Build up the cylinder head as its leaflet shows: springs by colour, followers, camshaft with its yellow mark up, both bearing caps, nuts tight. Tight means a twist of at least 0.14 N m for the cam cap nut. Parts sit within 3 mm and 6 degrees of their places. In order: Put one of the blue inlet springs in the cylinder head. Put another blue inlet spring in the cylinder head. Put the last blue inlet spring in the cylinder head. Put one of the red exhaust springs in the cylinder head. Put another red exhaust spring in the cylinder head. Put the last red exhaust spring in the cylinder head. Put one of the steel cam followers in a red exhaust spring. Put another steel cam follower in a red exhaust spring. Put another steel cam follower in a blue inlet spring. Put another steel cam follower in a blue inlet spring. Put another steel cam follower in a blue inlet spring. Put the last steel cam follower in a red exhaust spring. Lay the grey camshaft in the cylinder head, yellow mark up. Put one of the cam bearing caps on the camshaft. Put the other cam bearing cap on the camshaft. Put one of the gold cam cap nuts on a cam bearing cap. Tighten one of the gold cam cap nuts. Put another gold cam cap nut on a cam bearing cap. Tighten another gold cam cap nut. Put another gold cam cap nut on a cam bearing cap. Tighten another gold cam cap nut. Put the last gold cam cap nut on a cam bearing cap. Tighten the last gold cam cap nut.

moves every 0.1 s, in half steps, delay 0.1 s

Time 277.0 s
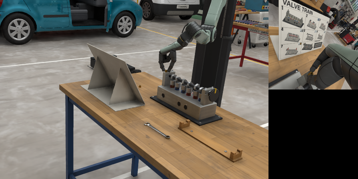C521 R554627679500600499408501540003t519540649i522570650m508554576r486551567e620586746

Rt500494499m500500505r500497507
Rt500496500m500499505r500497508
Rt500499500i500502500m500499508r500499507
R500500500500488500500i500501500m500500505r500500505
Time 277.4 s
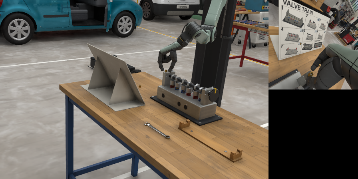C521 R554627679501600499408501540012t520534648i521577650m508553580r487548574e620585746

R500500500500472500500m500501505
R500500500500456500500m500500503r500500502
R500498500500442500500m500500503
R500500500500430500500
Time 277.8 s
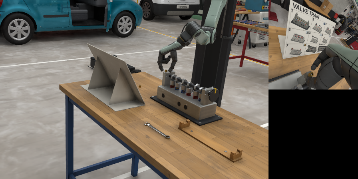C521 R553627678501600500402501521013t520534648i521578650m508553587r487548579e621589750

R500500500500424500500m500500502
R500500500498424499500
R497500501498428499500
R497500501497430501500
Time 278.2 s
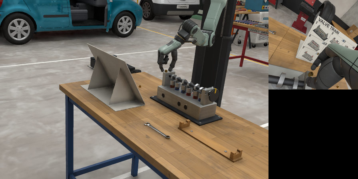C521 R553627678501600501406501467012t520534648i521578650m508552589r487548580e622596761

R500500500498430499500
R501500498498432499500
R499500497498432499500
R500502500499430497500
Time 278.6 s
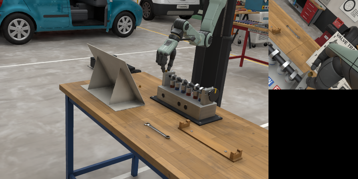C521 R553627678500600501436501423012t520534648i521578650m508552590r487548580e619598767

R500500500499430497500
R500500500499428497500
R500500500499426497500
R500500500501426498500
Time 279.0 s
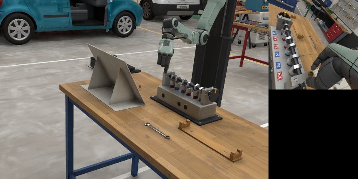C521 R553627678499600501485501401012t520534648i521578650m508552590r487548580e611595767

R500498500501424498500
R501498498501422498500
R500498500501426498500
R500498500501432498500
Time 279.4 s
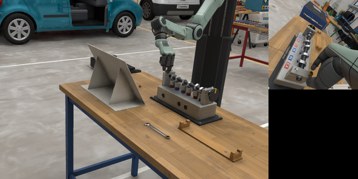C521 R553627677499600500541501409012t520534648i521578650m508552590r487548580e599585760

R500498500501438496500
R502498501501444498500
R502498501500450500500
R502500501502458501500
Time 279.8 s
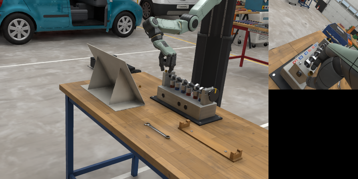C521 R553627677500600500579500439012t520534648i521578650m508552590r487548580e590570751

R500498500502468501500
R502498501500482500500
R502498501500494500500
hold
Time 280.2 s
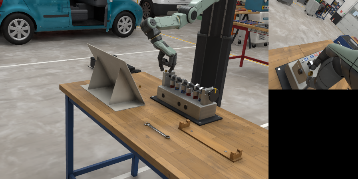C521 R554627677499600500592501460012t520534648i521578650m508552590r487548580e585558744

hold
hold
Rt500504500i500496500
R501500498
Ri500496500
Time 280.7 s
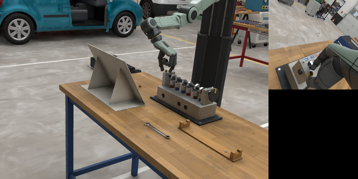C521 R554627677499600500592501460011t520535648i521577650m508552590r487548580e585558744

R500500500t499503500i500496500
Rt500503500i501496500
Rt500503500i501495500
Rt500504500i500496500
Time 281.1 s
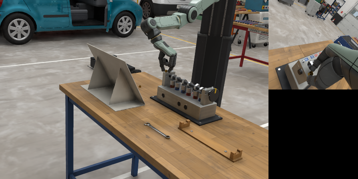C521 R554627677499600500592501460004t519539648i521572650m508552590r487548580e585557744

Ri499500500
Rt500506498i501493497m500500499r500500499
Rt502514495i503485494m500500496r500500497
Rt502521492i504478491r500500496
Rm500500496r500500496
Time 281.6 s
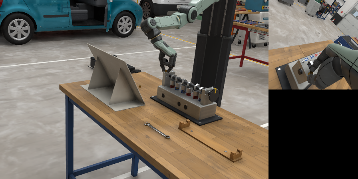C521 R554627677499600500592501460000t519542648i522569650m508553588r487548578e585557744

Rm500500496r500500497
Rm500500496r500500497
Rt503520493m500500496r500501497
hold
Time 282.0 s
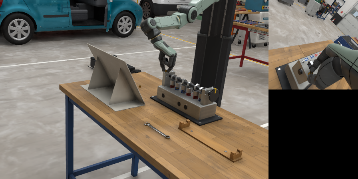C521 R554627677499600500592501460000t519542648i522568649m508553583r487548574e585557744

R500498500500508500500m500500496r500501497
R500498500500518500500
R500498500500528500500m500500497r500501497
R500498500500536500500m500501498
